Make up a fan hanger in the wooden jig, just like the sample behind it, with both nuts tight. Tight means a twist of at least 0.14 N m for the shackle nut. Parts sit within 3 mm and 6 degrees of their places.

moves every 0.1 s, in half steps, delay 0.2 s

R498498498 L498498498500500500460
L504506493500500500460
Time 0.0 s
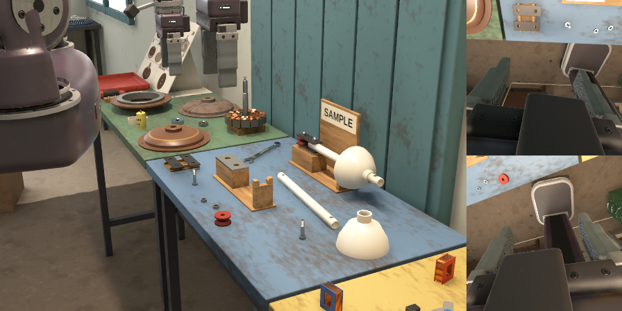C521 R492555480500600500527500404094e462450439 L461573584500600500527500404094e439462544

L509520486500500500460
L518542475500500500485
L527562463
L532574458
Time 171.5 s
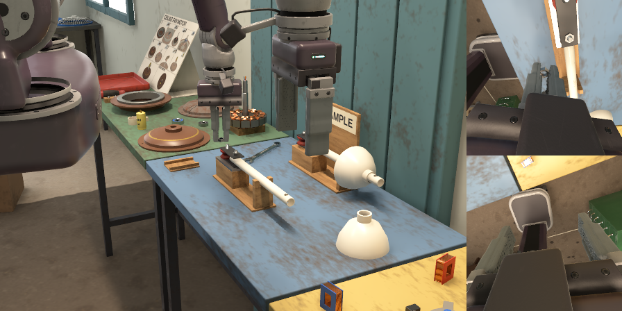C521 R519564427500600500527500404094e479451416 L490606557499600499600501504012e466486538

L511498572502464498500
L507508559502468498500
L503518542500476500500
L501522523500486500500
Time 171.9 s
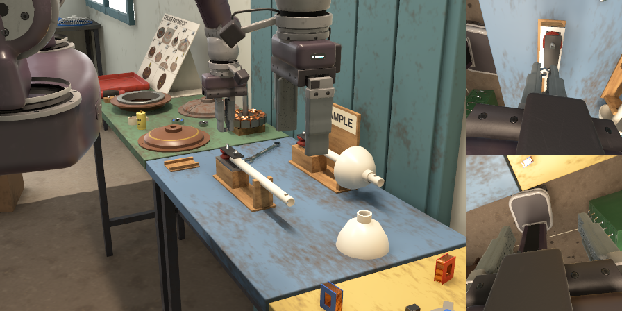C521 R519564427500600500527500404094e479451416 L492606573500600499595500531012e464490545

L500520508502494498500
hold
hold
L499498496
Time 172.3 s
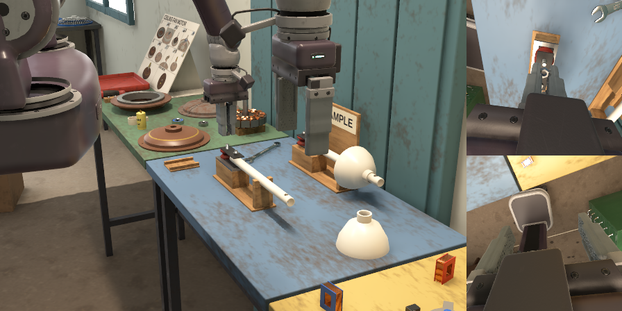C521 R519564427500600500527500404094e479451416 L493611578500600500592500539012e464496549

hold
L498498498
hold
L498500498
L500504498
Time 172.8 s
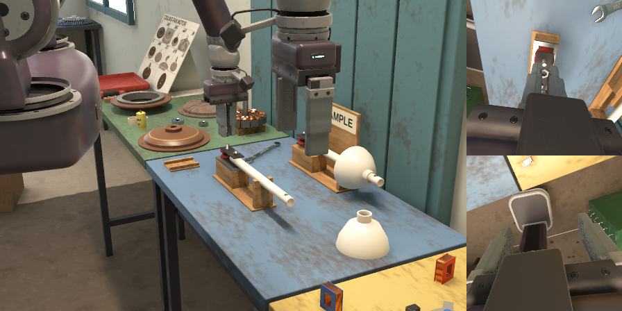C521 R519564427500600500527500404094e479451416 L493611578500600500592500539012e464497549

L500508498
L498510498
L498510500
L498508500
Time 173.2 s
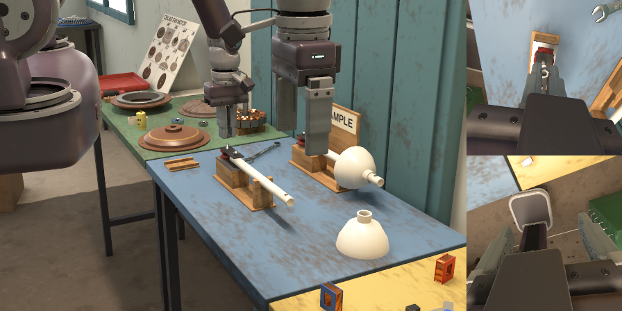C521 R519564427500600500527500404094e479451416 L493612578500600500592500539012e464498549

L498506500
L498506498
L498504500
L498504500
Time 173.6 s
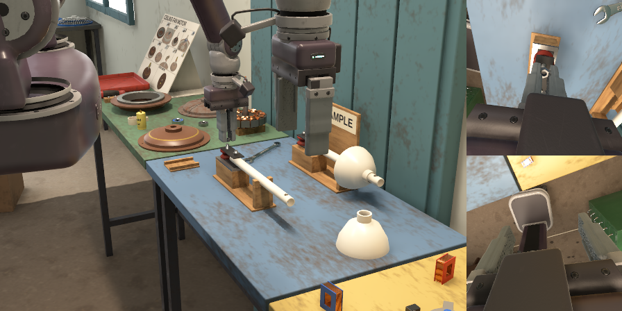C521 R519564427500600500527500404094e479451416 L493615578500600500592500539012e465500549

L498504498
L498504498
L498504498
L498504498
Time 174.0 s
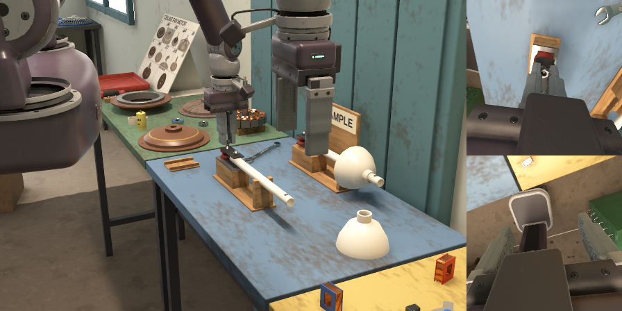C521 R519564427500600500527500404094e479451416 L493616578500600500592500539012e465501550

L498502498
L498502498
L498502498
L498502498
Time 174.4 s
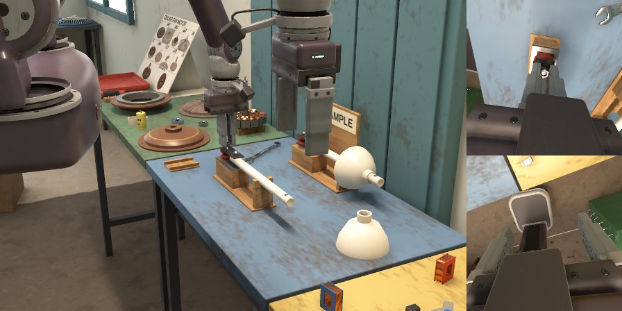C521 R519564427500600500527500404094e479451416 L493617578500600500592500539012e465502550

hold
hold
L498498498500510500500
L498498498500526500500
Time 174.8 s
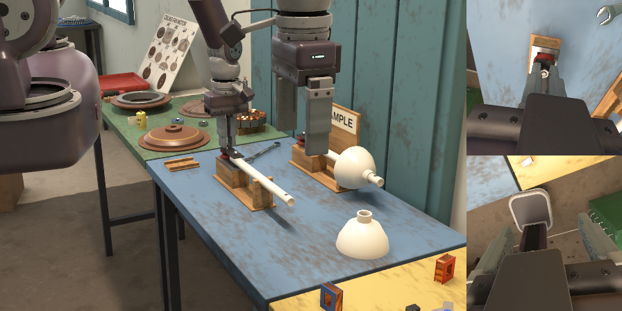C521 R519564427500600500527500404094e479451416 L493618578500600500592500539012e465503550

L498500498500546500500
L498500500500564500500
L498500500500578500500
L498500500500588500500
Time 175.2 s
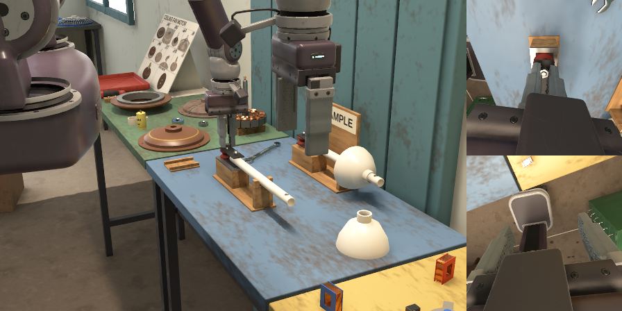C521 R519564427500600500527500404094e479451416 L493618578500600500599500515012e465503550

L498500500500594500500
L498500500500596500500
L498500500502596500500
L498500500502596500500
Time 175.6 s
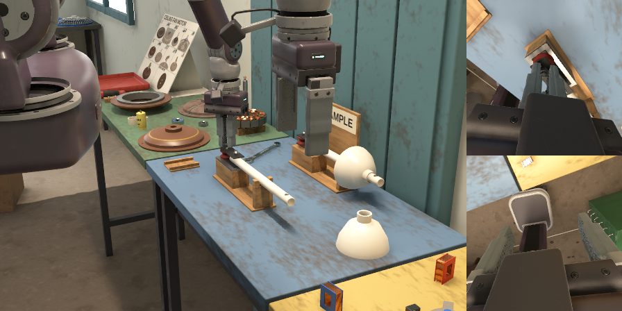C521 R519564427500600500527500404094e479451416 L493618578500600499588500452012e465503550

L498500500500594500500
L498500500500594500500
L498500500500594500500
L498500500500594500500
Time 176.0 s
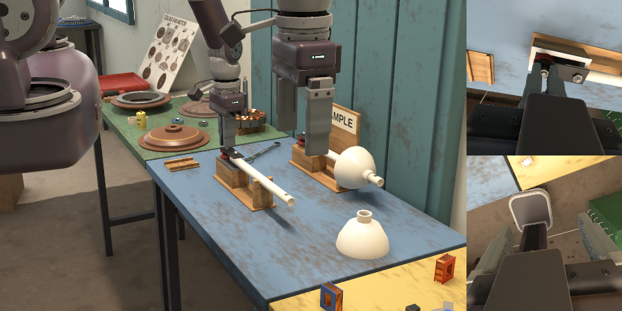C521 R519564427500600500527500404094e479451416 L493618578500600499536499407012e465503550

L498500500502594498500
L498500500502594498500
L498500500500596500500
L498500500500596500500
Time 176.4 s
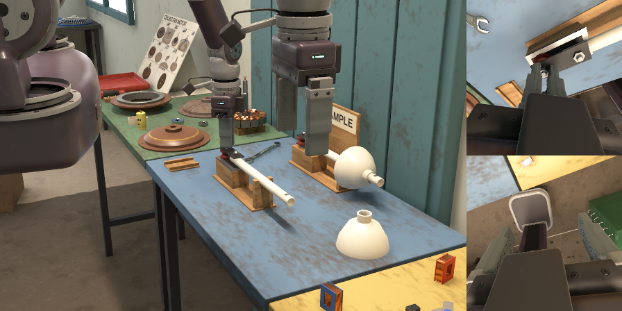C521 R519564427500600500527500404094e479451416 L493618578500600500468500405012e465503550

L498500500500594500500
L498498500502594500500
L498500500502588498500
L498500500500576498500
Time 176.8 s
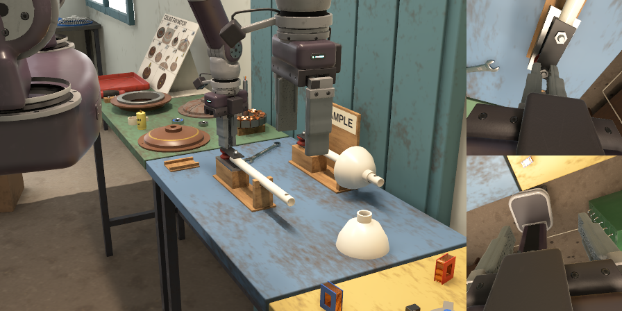C521 R519564427500600500527500404094e479451416 L493618578500600499414499448012e465503550

L498500500500554500500
L500500500500526500500
hold
hold
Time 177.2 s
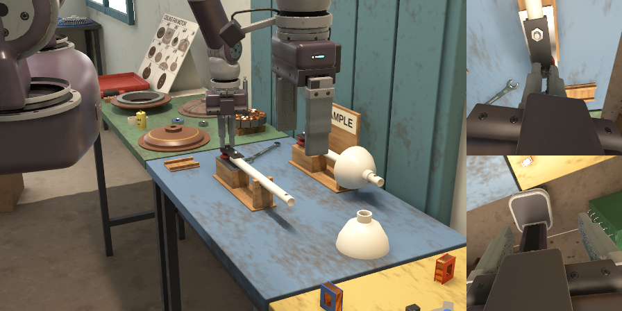C521 R519564427500600500527500404094e479451416 L493618578500600499400500494012e465503550

hold
L498500500502498500506
hold
hold
hold
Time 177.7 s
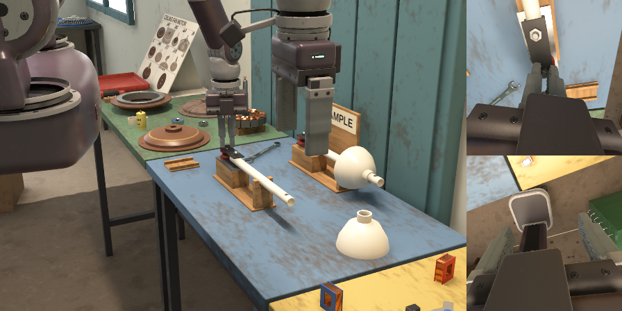C521 R519564427500600500527500404094e479451416 L493618578500600499400500495012e465503550

hold
hold
L498498500500500500515
L498498500500500500509
L498498498500500500497
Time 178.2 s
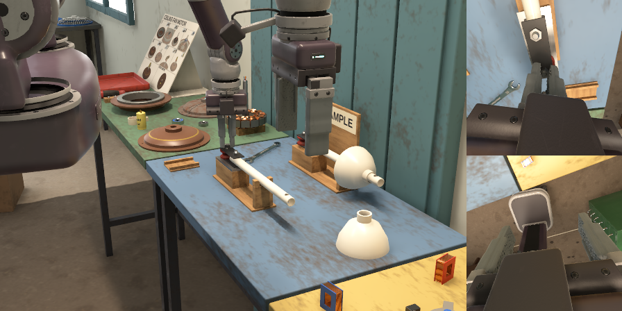C521 R519564427500600500527500404094e479451416 L493618578500600500400500495026e465503550

L498496498
hold
L498498498500500500497
hold
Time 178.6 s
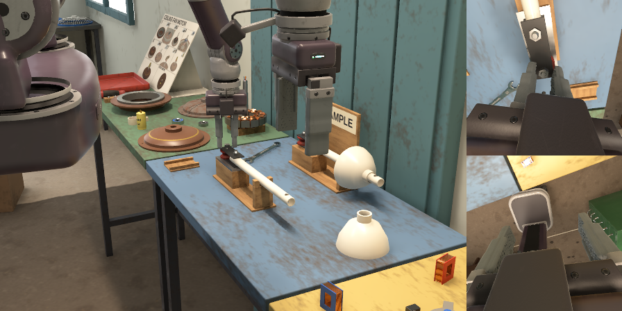C521 R519564427500600500527500404094e479451416 L493618578499600499400499496024e465503550

hold
hold
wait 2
L500496498502472500500
L500496500502424500500
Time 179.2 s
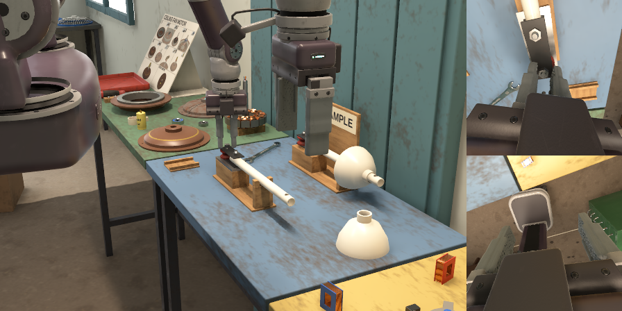C521 R519564427500600500527500404094e479451416 L493618578499600499400499496021e465503550

L498498498500390500500
L497498497500382500500
L498498498500380500500
L498498498500378500500
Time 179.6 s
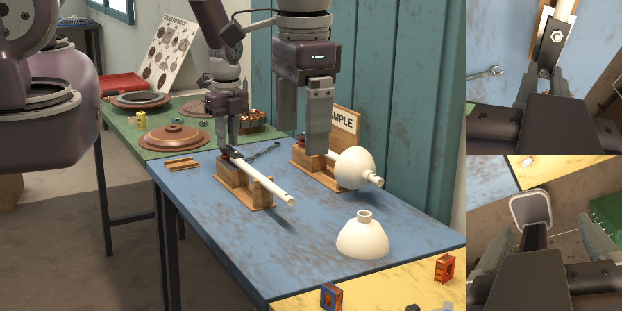C521 R519564427500600500527500404094e479451416 L493618578499600500413499451021e465503550

L498498498500376500500
L498498498500378500500
L498498498500380500500
L498498498500378500500
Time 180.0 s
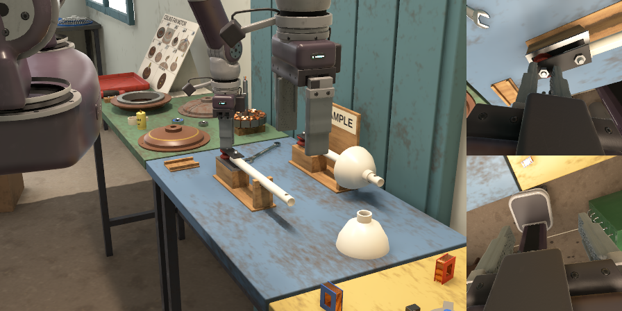C521 R519564427500600500527500404094e479451416 L493618578500600499495499400021e465503550

L498498498500378500500
L498498498500378500500
L498498500500380500500
L498498500500378500500
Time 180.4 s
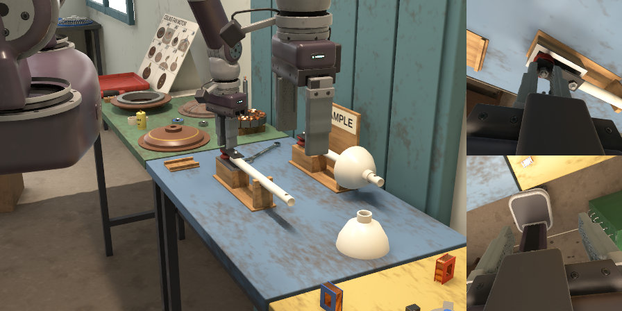C521 R519564427500600500527500404094e479451416 L493618578500600500575499434021e465503550

L498498498500404500500
L498498498500452500500
L498496498500486500500
hold
